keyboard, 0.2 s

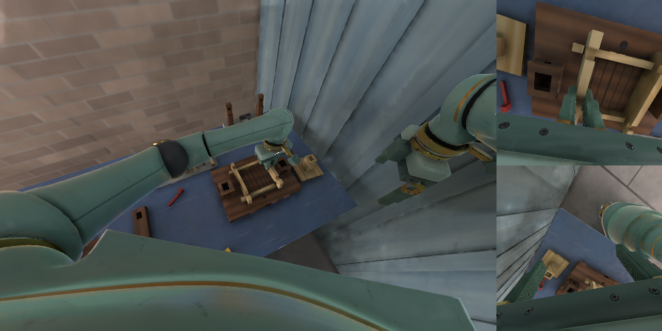R 328 353 193, 0 100 1, -34 0 -94, 110. L 80 517 336, 0 100 0, -91 0 -41, 11. Base. Camera 615, 0 84 55, 100 0 0

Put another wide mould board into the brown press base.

L> f4 x11
